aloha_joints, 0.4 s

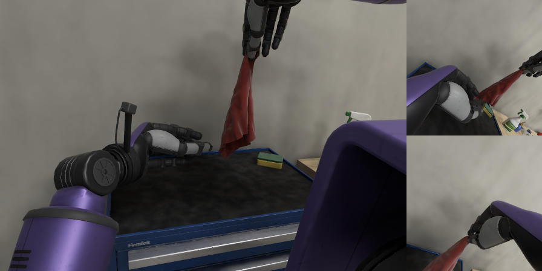R joints 130 -6 -88 75 -120 100 -92, 801 151 422, 43 -10 -90, 87 -22 44, 0, tips 26 73 218, 37 94 221, 7 89 220, -22 88 213, -48 91 191. L joints 12 41 14 126 84 -54 62, 688 339 171, 18 -97 -17, -98 -18 0, 36, tips 26 -50 218, 37 -113 219, 7 -113 219, -22 -114 213, -48 -117 191. Torso joints 396. Camera 12 541 431, 90 -29 -32, -29 -96 5
[0.209, 0.716, 0.251, 2.197, 1.458, -0.947, 1.079, 0.22, 0.026, -0.050, 0.218, 0.037, -0.113, 0.219, 0.007, -0.113, 0.219, -0.022, -0.114, 0.213, -0.048, -0.117, 0.191, 2.263, -0.111, -1.529, 1.314, -2.093, 1.750, -1.606, 0.00, 0.026, 0.073, 0.218, 0.037, 0.094, 0.221, 0.007, 0.089, 0.220, -0.022, 0.088, 0.213, -0.048, 0.091, 0.191, 0.396]

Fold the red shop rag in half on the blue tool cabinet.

[0.209, 0.716, 0.252, 2.197, 1.459, -0.947, 1.079, 0.22, 0.026, -0.050, 0.218, 0.037, -0.113, 0.219, 0.007, -0.113, 0.219, -0.022, -0.114, 0.213, -0.049, -0.117, 0.191, 2.263, -0.111, -1.529, 1.315, -2.093, 1.750, -1.606, 0.00, 0.029, 0.099, 0.209, 0.035, 0.076, 0.215, 0.008, 0.081, 0.216, -0.022, 0.088, 0.213, -0.048, 0.092, 0.191, 0.396]
